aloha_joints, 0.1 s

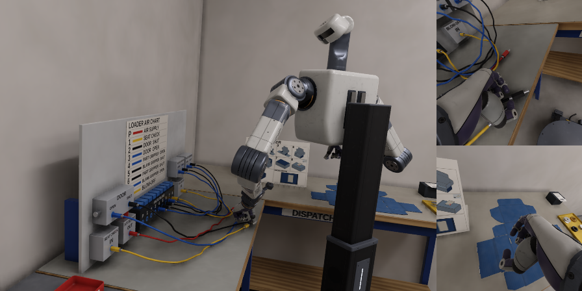R joints -21 35 14 131 0 -93 97, 385 -459 227, 36 4 -93, 10 -99 0, 19, tips 17 23 106, 17 70 107, 6 44 75, -10 40 66, -21 39 59. L joints -29 46 -34 111 -17 -25 79, 267 186 8, 0 -36 -93, -100 -1 0, 8, tips 17 -30 106, 18 -63 108, 6 -44 74, -10 -40 66, -21 -39 60. Torso joints 937. Base. Camera -836 1130 574, 81 -56 -16, -55 -83 7
[-0.499, 0.795, -0.601, 1.942, -0.298, -0.443, 1.375, 0.08, 0.017, -0.030, 0.106, 0.018, -0.063, 0.108, 0.006, -0.044, 0.074, -0.010, -0.040, 0.066, -0.021, -0.039, 0.060, -0.371, 0.615, 0.238, 2.278, 0.006, -1.622, 1.700, 0.20, 0.017, 0.023, 0.106, 0.017, 0.070, 0.107, 0.006, 0.044, 0.075, -0.010, 0.040, 0.066, -0.021, 0.039, 0.059, 0.937, 0.000, 0.000, 0.000]

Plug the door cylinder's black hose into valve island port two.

[-0.484, 0.770, -0.611, 1.895, -0.315, -0.418, 1.379, 0.08, 0.017, -0.031, 0.106, 0.018, -0.064, 0.107, 0.006, -0.044, 0.074, -0.010, -0.040, 0.065, -0.022, -0.039, 0.060, -0.374, 0.614, 0.240, 2.279, 0.006, -1.620, 1.700, 0.20, 0.017, 0.023, 0.106, 0.017, 0.070, 0.107, 0.006, 0.044, 0.074, -0.010, 0.041, 0.066, -0.021, 0.039, 0.059, 0.937, 0.000, 0.000, 0.000]
